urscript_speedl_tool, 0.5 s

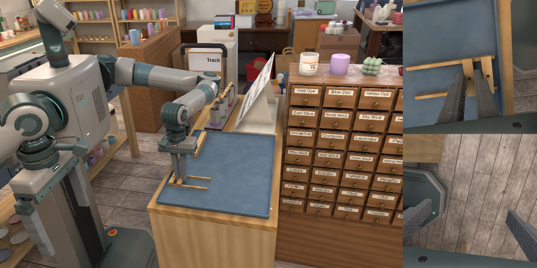R -318 477 465, 0 100 0, -18 0 -98, 128. L -113 687 878, 0 100 0, -97 0 24, 15. Camera 715, -3 50 86, 100 6 0

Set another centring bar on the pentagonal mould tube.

speedl(in_tool([0.000, 0.000, 0.000, 0.00, 0.00, 0.00]), a=5) # right
rq_move(0) # right
speedl(in_tool([-0.024, 0.000, -0.046, 0.00, 0.00, 0.00]), a=5) # left
rq_move(255) # left
